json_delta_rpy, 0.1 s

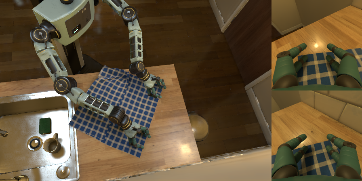R 802 -315 943, 82 0 -57, 0 -100 0, 51, tips 19 -34 131, 19 34 131, -19 34 131, -19 -34 131. L 724 -14 942, 79 10 -60, 12 -99 0, 52, tips 19 34 131, 19 -34 131, -19 -34 131, -19 35 131. Camera 764 -554 2048, -13 38 -92, 82 56 11

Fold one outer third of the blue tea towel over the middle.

{"right": {"position": {"x": 0.0, "y": -0.3, "z": -0.7}}, "left": {"position": {"x": 0.1, "y": 0.0, "z": -0.9}, "rotation": {"roll": -0.3, "pitch": 0.0, "yaw": 0.0}, "grip": 0.47}}
